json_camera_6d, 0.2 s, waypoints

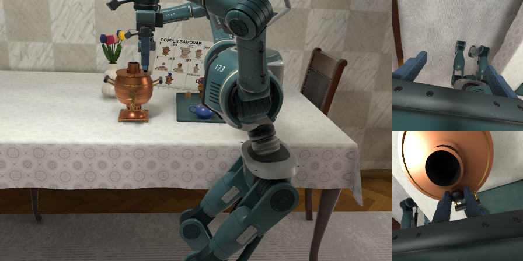R -228 -287 1893, -5 93 36, 6 -36 93, 25. L -135 -200 1128, -5 93 37, -10 -37 92, 110. Base. Camera 1466, 5 -93 -37
{"right": {"position": [-0.228, -0.287, 1.893], "rotation": [-0.997, -0.071, 0.042, 0.065, -0.359, 0.931], "gripper": 0.025}, "left": {"position": [-0.135, -0.200, 1.128], "rotation": [-0.994, -0.009, -0.107, -0.096, -0.371, 0.924], "gripper": 0.110}, "base": [0.000, 0.000, 0.000]}

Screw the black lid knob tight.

{"right": {"position": [-0.228, -0.286, 1.893], "rotation": [-0.952, -0.156, 0.264, 0.302, -0.332, 0.894], "gripper": 0.024}, "left": {"position": [-0.136, -0.200, 1.128], "rotation": [-0.994, -0.008, -0.107, -0.096, -0.371, 0.924], "gripper": 0.110}, "base": [0.000, 0.000, 0.000]}
